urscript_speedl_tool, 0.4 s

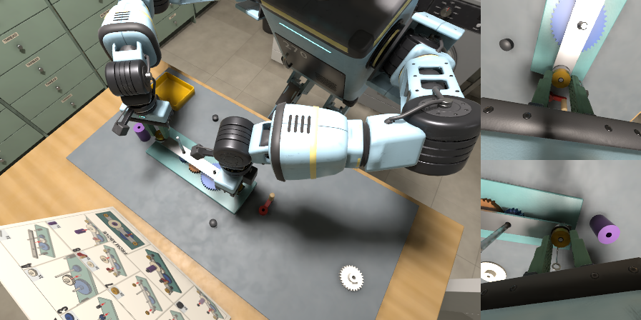R -232 593 387, 1 100 1, -98 0 20, 28. L -11 594 230, 0 100 0, 47 0 88, 27. Base. Camera 676, 0 89 45, 100 0 0

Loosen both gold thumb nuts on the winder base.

speedl(in_tool([0.000, 0.000, -0.011, -0.01, 0.01, 1.40]), a=5) # right
rq_move(154) # right
speedl(in_tool([0.000, 0.001, -0.013, 0.00, 0.00, 1.42]), a=5) # left
rq_move(158) # left
set_base([0.000, 0.000, 0.000])
